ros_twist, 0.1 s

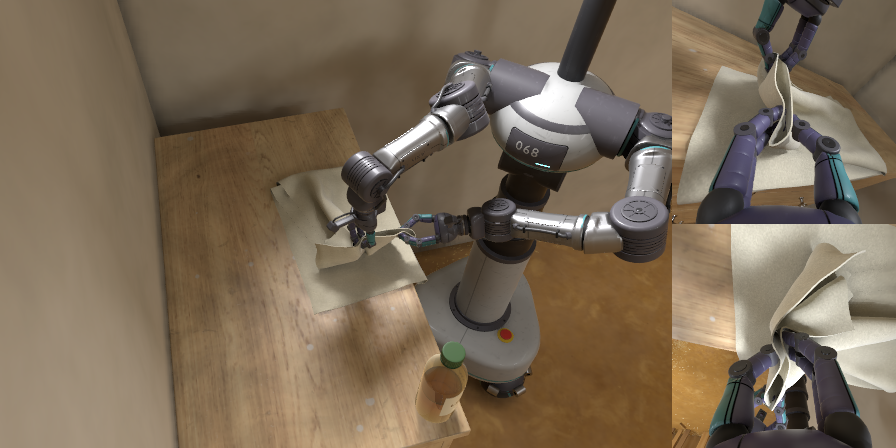R 450 -194 962, 0 0 -100, -42 -91 0, 0, tips 0 -4 96, 8 2 96, -8 3 97. L 384 -141 951, 53 -83 -19, -75 -56 35, 0, tips 0 6 97, 8 -4 98, -8 -3 98. Camera 1003 78 1790, -54 -32 -78, -51 86 0

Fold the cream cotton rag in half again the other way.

right_twist: {linear: {x: 0.005, y: -0.008, z: 0.008}, angular: {x: 0.00, y: 0.00, z: 0.66}}
right_gripper: {position: 0.000}
right_thumb: {thumb_x: 0.000, thumb_y: 0.000, thumb_z: 0.000}
right_index: {index_x: 0.000, index_y: 0.000, index_z: 0.000}
right_middle: {middle_x: 0.000, middle_y: 0.000, middle_z: 0.000}
left_twist: {linear: {x: -0.006, y: -0.006, z: 0.026}, angular: {x: 0.13, y: -0.30, z: 0.07}}
left_gripper: {position: 0.000}
left_thumb: {thumb_x: 0.000, thumb_y: 0.000, thumb_z: 0.000}
left_index: {index_x: 0.000, index_y: 0.000, index_z: 0.000}
left_middle: {middle_x: 0.000, middle_y: 0.000, middle_z: 0.000}
